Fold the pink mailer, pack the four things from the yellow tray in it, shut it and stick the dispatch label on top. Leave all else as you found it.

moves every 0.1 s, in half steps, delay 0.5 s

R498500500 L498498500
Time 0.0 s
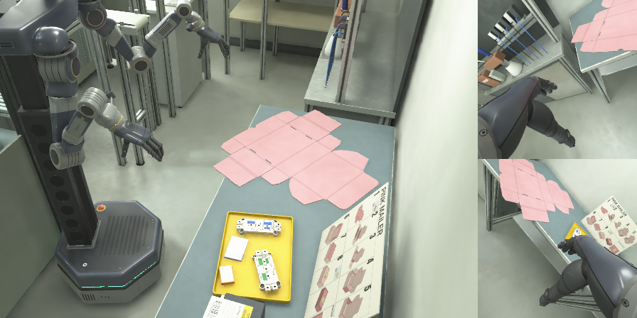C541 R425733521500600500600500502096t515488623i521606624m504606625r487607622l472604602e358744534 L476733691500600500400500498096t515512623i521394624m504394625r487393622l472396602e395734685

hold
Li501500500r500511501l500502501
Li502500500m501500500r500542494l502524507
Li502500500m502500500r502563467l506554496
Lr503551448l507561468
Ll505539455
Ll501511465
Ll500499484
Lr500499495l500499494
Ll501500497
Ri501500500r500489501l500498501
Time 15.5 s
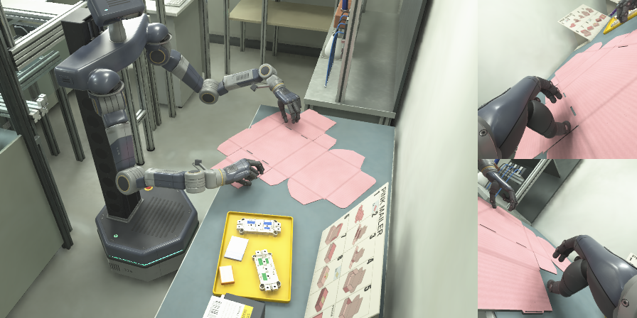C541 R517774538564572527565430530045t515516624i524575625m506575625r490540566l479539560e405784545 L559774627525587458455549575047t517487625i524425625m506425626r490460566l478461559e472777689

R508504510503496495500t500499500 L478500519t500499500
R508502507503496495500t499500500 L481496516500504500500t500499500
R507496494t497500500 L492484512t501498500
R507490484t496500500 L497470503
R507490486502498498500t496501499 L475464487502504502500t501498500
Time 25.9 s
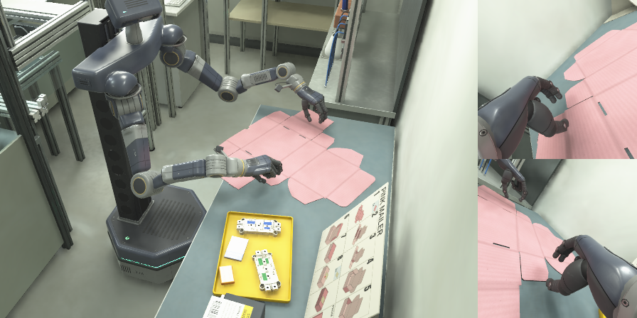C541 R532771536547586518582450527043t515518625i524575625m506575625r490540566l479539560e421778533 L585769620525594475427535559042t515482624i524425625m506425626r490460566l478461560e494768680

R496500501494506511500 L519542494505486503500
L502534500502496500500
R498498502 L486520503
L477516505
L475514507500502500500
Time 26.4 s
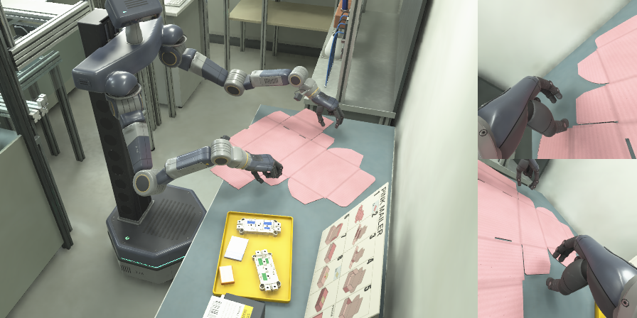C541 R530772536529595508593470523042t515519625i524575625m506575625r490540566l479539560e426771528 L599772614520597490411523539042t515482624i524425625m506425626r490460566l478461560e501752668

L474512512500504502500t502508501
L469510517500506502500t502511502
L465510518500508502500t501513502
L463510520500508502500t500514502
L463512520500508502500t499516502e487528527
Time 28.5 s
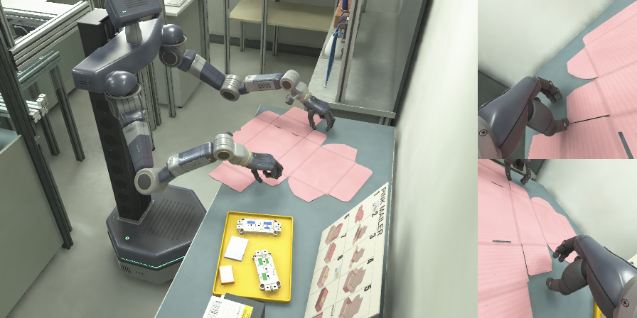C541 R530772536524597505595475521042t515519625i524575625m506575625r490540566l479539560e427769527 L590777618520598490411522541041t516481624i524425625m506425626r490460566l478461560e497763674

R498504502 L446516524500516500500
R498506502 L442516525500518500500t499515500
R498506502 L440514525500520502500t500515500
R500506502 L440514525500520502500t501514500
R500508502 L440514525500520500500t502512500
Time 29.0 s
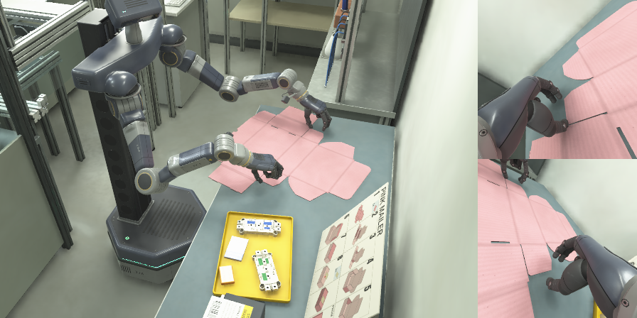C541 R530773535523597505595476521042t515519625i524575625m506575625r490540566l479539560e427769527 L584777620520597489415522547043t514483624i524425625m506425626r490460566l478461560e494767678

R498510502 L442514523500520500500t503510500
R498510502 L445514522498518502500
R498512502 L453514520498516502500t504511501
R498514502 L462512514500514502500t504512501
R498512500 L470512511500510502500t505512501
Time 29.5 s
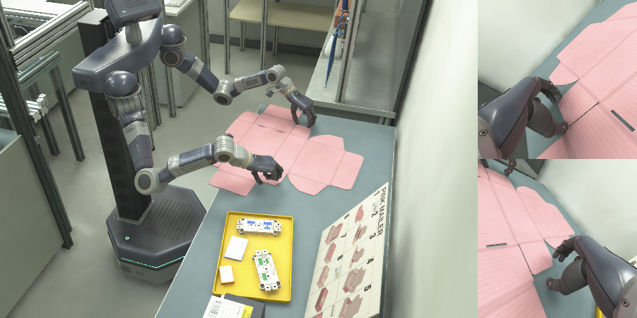C541 R530774536524597505595476521042t515519625i524575625m506575625r490540566l479539560e427770528 L571777626519597486423524559045t512485624i524425625m506425626r490460566l478461560e488775683

R491512508500498500500 L475512505498508502500
R479512519500494500500t501499500 L478512501498510502500t505512501
R473510524500492500500t502496500 L477514499500510502500
R474508522500494502500t505493501 L477514497500508502500t506512501
R477508517500494502500t506491501e485508499 L475512497500506502500t507513501
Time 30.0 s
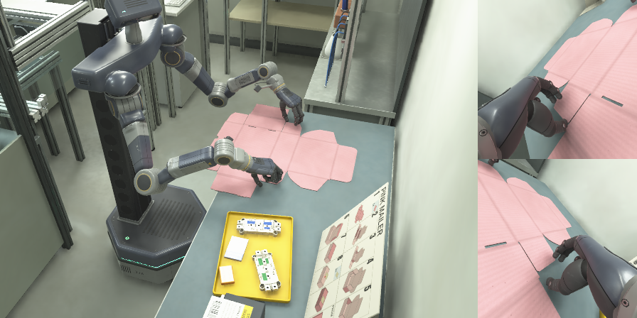C541 R530777536524597505595476521041t515519625i524575625m506575625r490540566l479539560e426771529 L560777630518597483432524570042t513482624i524425625m506425626r490460566l478461560e482781688

R478508513t507489501 L475512499500506502500t508513501
R483500506502496502500t507488502 L484504499t509513501
R492488493t507487502 L494490499498502502500
R505484485505496493500t505488502 L486476493496506501500t507510500
R519486484508494480500 L462466477496514499500t503503500
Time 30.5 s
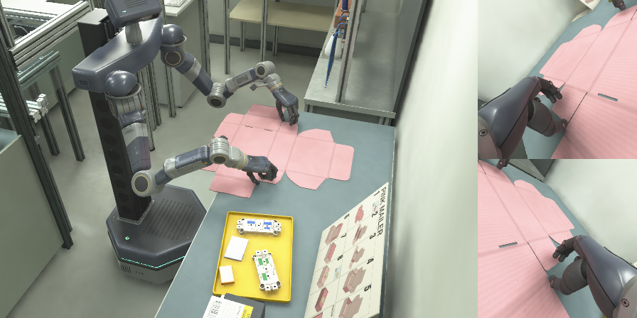C541 R525778539524597506594476526036t511525623i524575625m506575625r490540566l479539560e423774530 L556777630517597482438525574041t512481624i524425625m506425626r490460566l478461560e480782689

R527492484513492473500t498503500 L439468462493522497500t497494500
R530496485514490470500t496507499 L427482454491526496500t495489499
R530498485512490469500 L422492451491526496500t495490499
R530498485512490469500 L422494449493526495500t497494499e478514494
R530496485514490468500 L421494447493528495500e480512494
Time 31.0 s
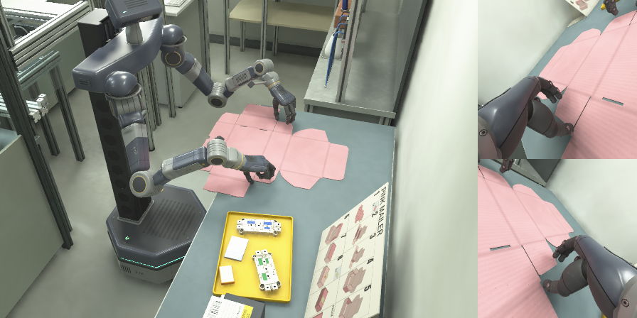C541 R524776538527596509591472529049t519512625i524575625m506575625r490540566l479539560e422774529 L551774629515597480441525577053t521493625i524425625m506425626r490460566l478461560e480782689

R530496485514490468500 L421496447491528498500e479514490
R532500485512490469500 L423504447491522498500e477518487
R532498485512490469500 L429516444496512499500
R524498489509494476500 L447518454498506500500
R509498496504498489500 L475508479
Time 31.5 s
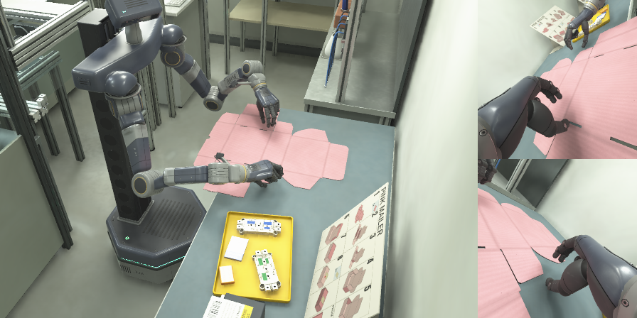C541 R534774534551583524576444532043t515518624i524575625m506575625r490540566l479539560e422778534 L531770615513594470463533587042t516482624i524425625m506425626r490460566l478461560e476785687

hold
hold
hold
hold
hold
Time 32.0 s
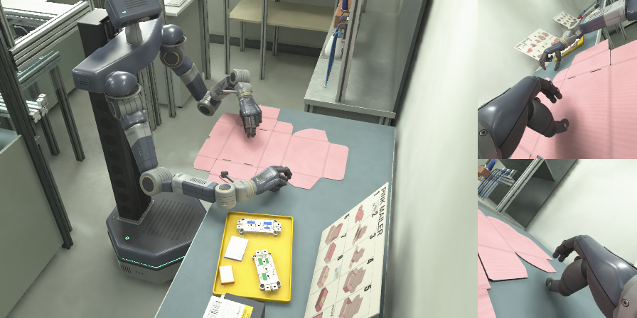C541 R542774530567564536557423530043t515518624i524575625m506575625r490540566l479539560e429778537 L513772601510593464476537590042t515482624i524425625m506425626r490460566l478461560e470790683

R498500500
hold
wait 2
B496500500
B484499500
B470498500
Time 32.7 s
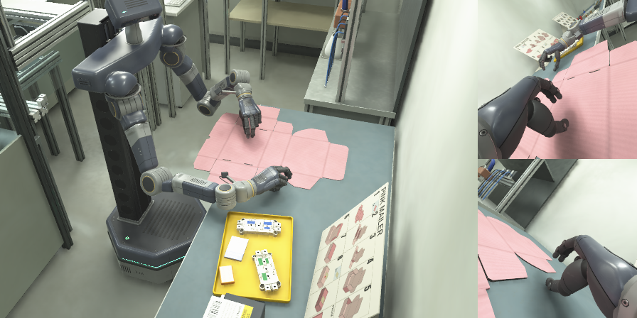C541 R542774530567564536557424530043t515518624i524575625m506575625r490540566l479539560e429778537 L513772601509593464476537590042t515482624i524425625m506425626r490460566l478461560e469790683

B465498500
B471498499
B485499499
hold
hold
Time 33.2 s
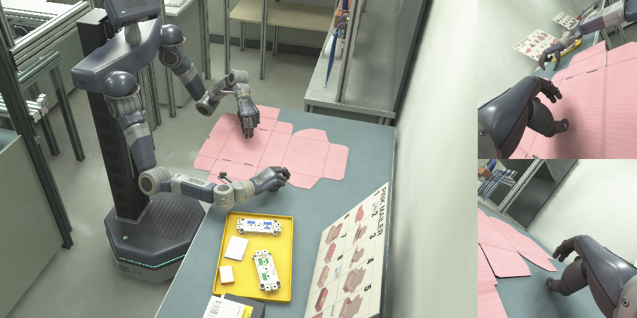C541 R539774531567565536557424530041t515519624i524575625m506575625r490540566l479539560e426778538 L510773602509593464475537590042t515482624i524425625m506425626r490460566l478461560e466790684

hold
hold
L488494503500500498500
hold
hold
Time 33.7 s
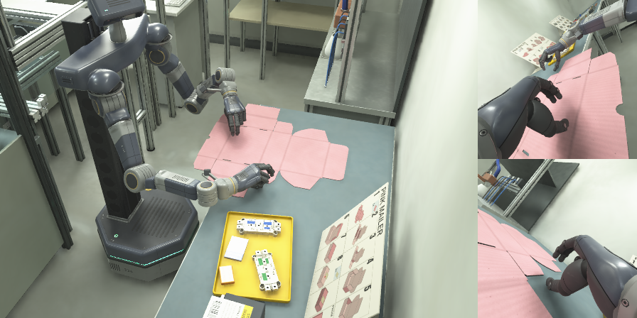C541 R528774534567564536557424530042t515518624i524575625m506575625r490540566l479539560e415778541 L499772604509593464476537590042t515482624i524425625m506425626r490460566l478461560e455790687

hold
hold
R500498508500498500500 L495510505500498500500
R503500516500496500500 L491522508500496500500
R504500518500496500500 L491528508
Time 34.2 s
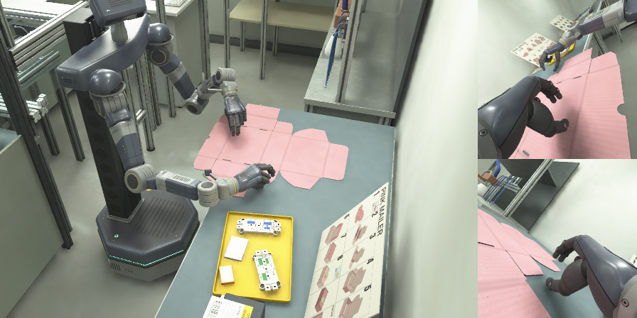C541 R528774534568564536557424530042t515518624i524575625m506575625r490540566l479539560e415778541 L499772604510593464476537590042t515482624i524425625m506425626r490460566l478461560e455790687

R504498518 L493524508500496498500
R508498519500498498500 L495516505
R511500520
R511500520
R510498518
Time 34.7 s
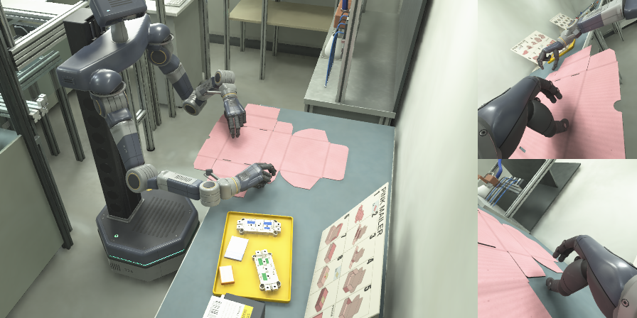C541 R529774536567564537556424531042t515518624i524575625m506575625r490540566l479539560e416778541 L498776605510593464474537589042t515482624i524425625m506425626r490460566l478461560e452791687

R511498520 Lt500502501
R510498518 L500496502500502500500
R505498513 L510478498505506497500
L521460493513510493500t500503500
Rt500501500 L529466492520516489500t500501500
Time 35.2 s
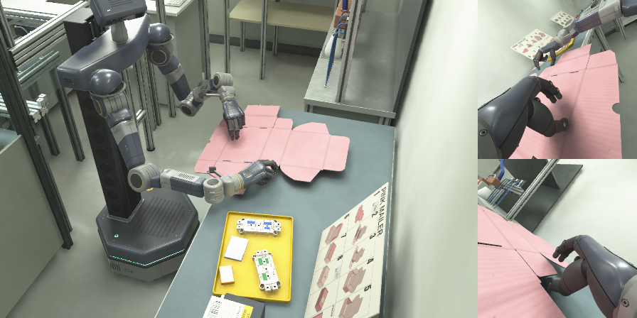C541 R531774540567564538556423532042t515518624i524575625m506575625r490540566l479539560e417778542 L498778606511593464473537589040t515480624i524425625m506425626r490460566l478461560e448793688

L535484490524518489500t500499500
L536492488524518487500
L536492488524520487500
L537492490524520487500
L536494488524518487500
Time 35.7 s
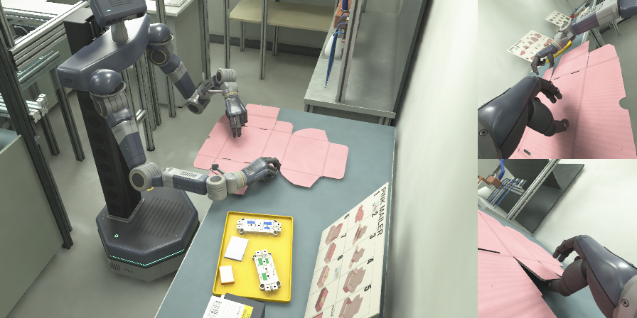C541 R533774543567564538556423532043t515518624i524575625m506575625r490540566l479539560e418778544 L502773605513595472482530594043t515483625i524425625m506425626r490460566l478461560e461787686

L534494488524518487500
L534496488524520487500
Rt500501501 L531514493520518489500
L525532495516512490500
L514534497509506494500
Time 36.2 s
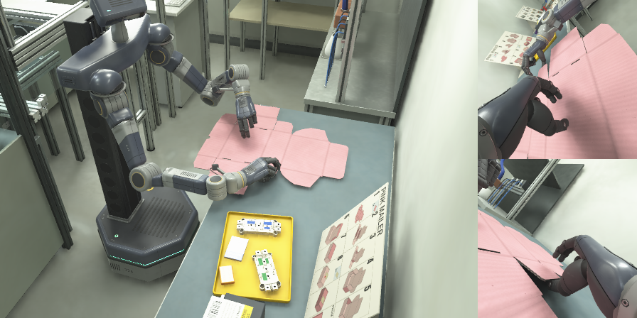C541 R533774543567564538556423532042t515518624i524575625m506575625r490540566l479539560e418778544 L512771602521597490500510600041t515481625i524425625m506425626r490460566l478461560e474776682

Rt500501500 L502530500
L498530502
L499534504i500499501
L501534506
Rt501501499 Li501495503
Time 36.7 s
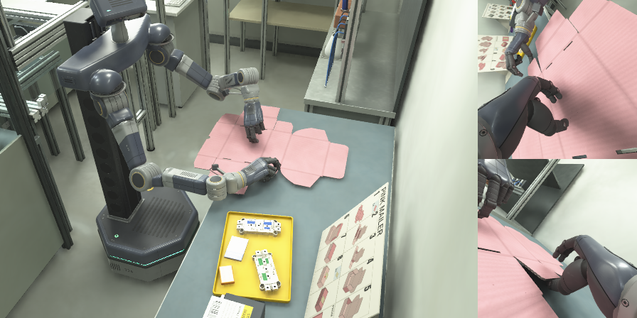C541 R533774543567564538556423532042t515518625i524575625m506575625r490540566l479539560e418778544 L521775600530595505515490598041t515481625i524425625m506425626r490460566l478461560e481765677

Li502493503
R502500502t501501499 Li503492503
Li503490503
Li504489503
R502500502 Li504489502
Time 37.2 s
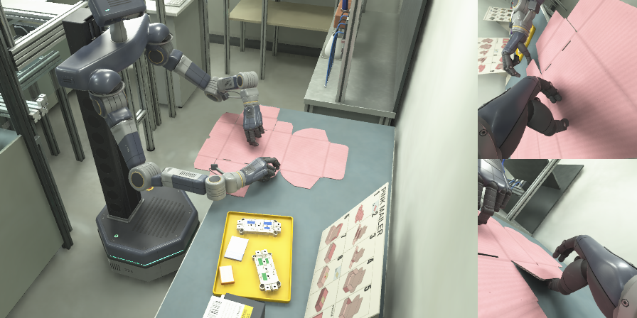C541 R533774543567564538555423532042t514518625i524575625m506575625r490540566l479539560e418778544 L521778598531595502516493598039t515481625i522430624m506425626r490460566l478461560e480768678

R504500501 Li504488502
Li504487502
Li504487502
Li504486502
Rt500501501 Li504485502
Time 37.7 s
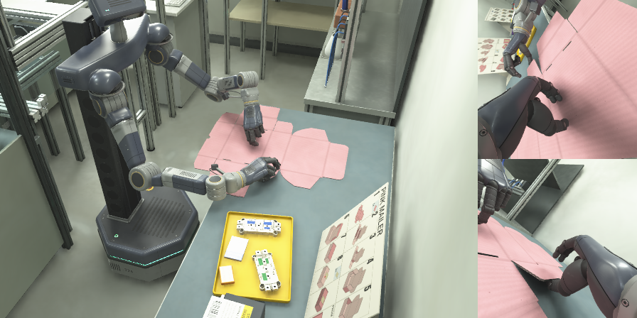C541 R533774543567564538555423532042t515519624i524575625m506575625r490540566l479539560e419778544 L521777599531595501516493598039t515481625i523429625m506425626r490460566l478461560e480768678

R500488510498496500500t500499500i500495500m500495500
R493468526493490497500t500499500 Li504484502
R493454542490486494500i500495500m500495500
R501452553490486494500i500498500m500498500 Li504483502
R510462563492486493500t502513499i500496499m500496499r500500499l500500499e516488499 Li504482501
R514480573492486493500t503529494i499489497m500490496r500500497l500500497e515494505
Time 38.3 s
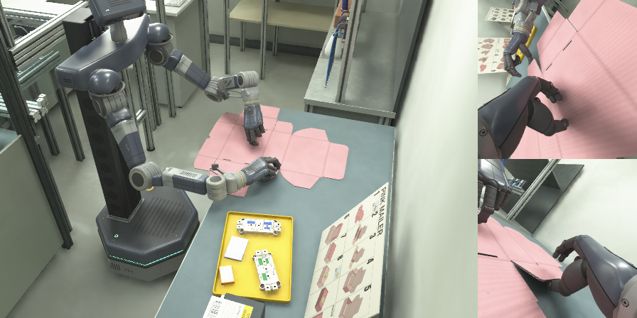C541 R533774543567564538555423532043t515518624i524575625m506575625r490540566l479539560e419778544 L521777599531595501516493599040t515481625i523428625m506425626r490460566l478461560e480768678

R516500572495488495500t505542485i498482494m500483492e514504515 Li504482501
R517520570497494497500t504533486m500486494r500500497l501500497e509512525 Li504482501
R517540562500498498500t499484505i501508503m500508504r500500502l500500502e504518528 Li504482501
R515556550r500500502l500500502 Li504482501
R509534523497500503500 Li504481501
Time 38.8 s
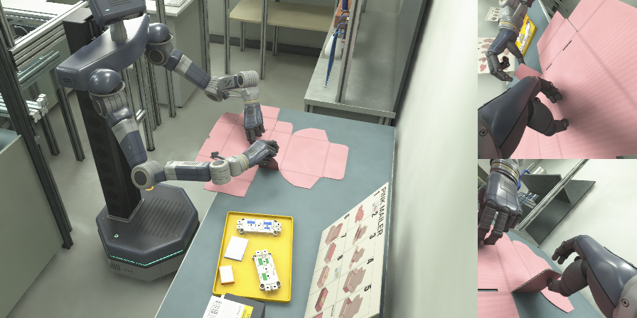C541 R534762559565564542545424546024t515527623i523566624m506566624r490540565l479539559e422776543 L521777599531595501516493599040t515481625i524427625m506425626r490460566l478461560e480768678

R499482484490500508500t499484504r500500501l500500501
R494452462481500516500t500490502
R494462460476498522500
R495478466474492522500t500498500 Li504481501
R496490474476486522500t500504499
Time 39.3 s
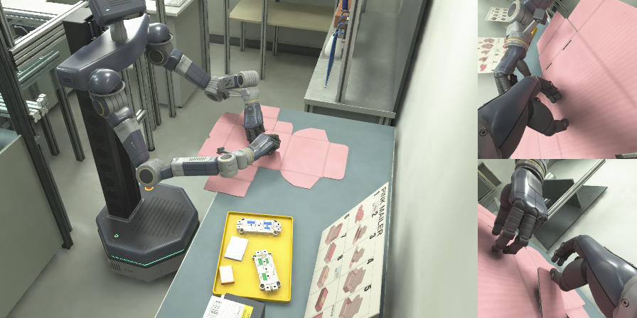C541 R537771574564564543543424549018t515533623i523566625m506566625r490540565l479539559e423779549 L521777600531595501516494599041t515481625i524426625m506425626r490460566l478461560e480768678

R498496480478484519500t500505499
R499500484475482518500
R499504484475480516500t500503500
R497508484474480512500
R495510485472480510500t500501500e523448493
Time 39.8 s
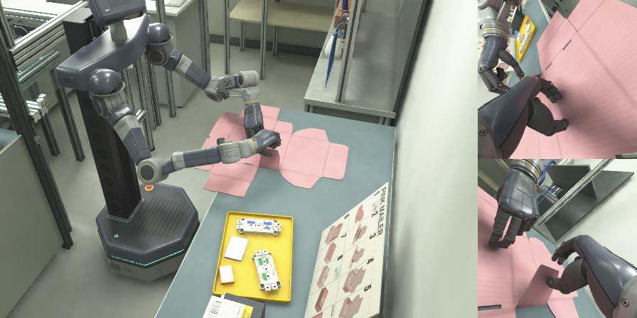C541 R535763565551580531551443564032t515521625i524567625m506568625r490540566l478539559e428768540 L521777600531595501516493599041t515481625i524426625m506425626r490460566l478461560e480768678

R497510484471480508500
R497508486478484505500
R499506494490492502500
hold
hold
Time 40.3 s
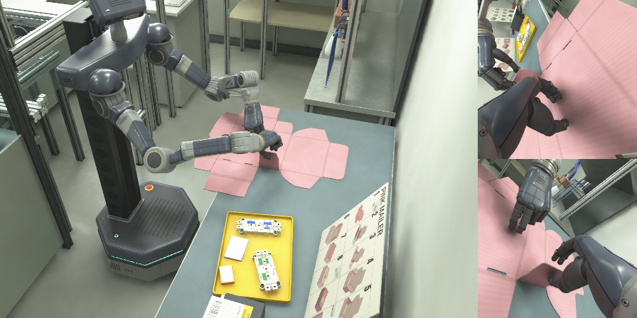C541 R533765561534592517544468584026t515526624i524567625m506568625r490540566l478539559e436753536 L521777600531595501516493598041t515481625i524426625m506425626r490460566l478461560e480768678

hold
hold
hold
R500502498
hold
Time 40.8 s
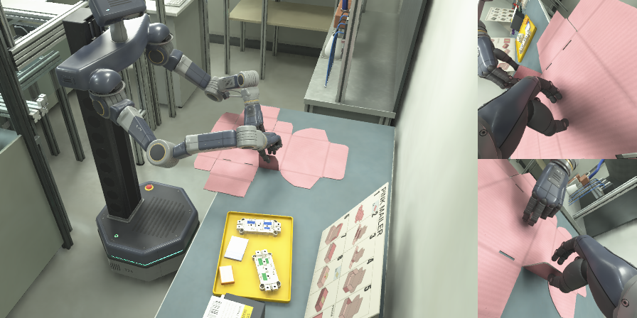C541 R533766558530595508537481591026t515526624i524567625m506568625r490540566l478539559e439746536 L521777600531595501516493599041t515481625i524426625m506425626r490460566l478461560e480768678

R502504498
R502502498
hold
Rt500504500i500496500m500496500
Rt500505500
Ri500495500m500495500 Li503482502
Rt500504500i500495500m500495500
Rt500504500i500495500m500496500
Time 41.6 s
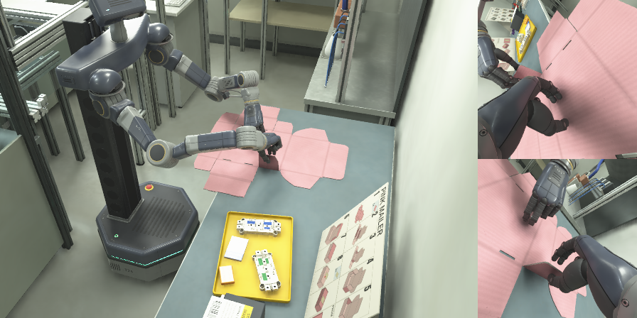C541 R532766558530595508537481591026t515526624i524567625m506568625r490540566l478539559e439746535 L521777600531595501516493599041t515481625i524426625m506425626r490460566l478461560e480768678

Rt500504500i500495500m500495500 Li504481501
Rt500505500i500495500m500495500 Li504480500
Rt500505500i500495500m500495500
Rt500505500i500495500m500495500 L500536502
Rt500505500i500495500m500495500 Li504480500
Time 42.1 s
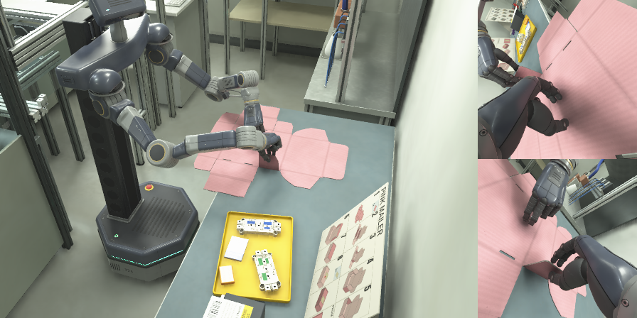C541 R532766558530595508537481591014t515532624i524561625m506561625r490540566l478539559e439746535 L521777599531595501516493598041t515481625i523427626m506425626r490460566l478461560e480768678

R500502500498500500500t500502500i500499500m500499500 Li504480500
R491496504491500496500t502518493i498493497m500493496r500500499l500500499
R481490508484500491500t504533482i496486492m499485490r500500497l501500497 Li504480501
R474488512483498489500t507542473i495480488m498480486
R472488512483498487500t507540475r500500497l501501497 Li504479501
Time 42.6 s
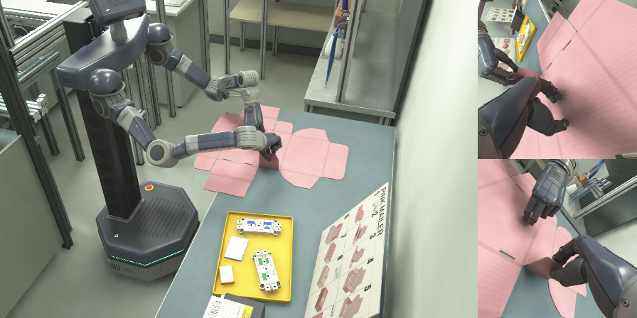C541 R532766558530595508537481591002t515537625i524553626m506555626r490540566l478539559e439746535 L521777600531595501516493598041t515481625i523426625m506425626r490460566l478461560e480768678

R470488513485500487500t508540475i496479489m500480487r500500497l501501498
R468490511486498491500m499480488l500500498 Li505479501
R468494511487496497500r500500497l500500498
R472496510490496500500
R481496506m499481489r500501497l500501498
